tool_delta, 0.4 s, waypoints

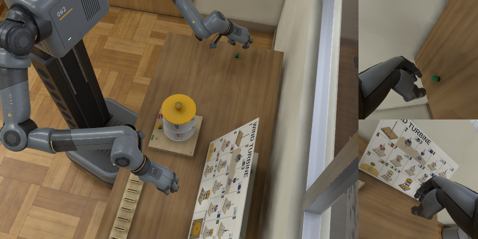R -73 1179 427, 3 100 -1, 92 -3 -38, 23, tips 16 27 124, 25 67 124, 6 66 125, -13 40 67. L 238 1279 1110, 10 91 40, -98 2 20, 30, tips 17 -23 124, 26 -70 125, 6 -70 124, -13 -40 67. Base. Camera 1337, -2 87 49, 100 2 0

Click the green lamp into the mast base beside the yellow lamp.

R500500500500500500501t500500500i500500500m500501500r500500500 L529502512500500501500t500500500i500500500r500500500 B500500500
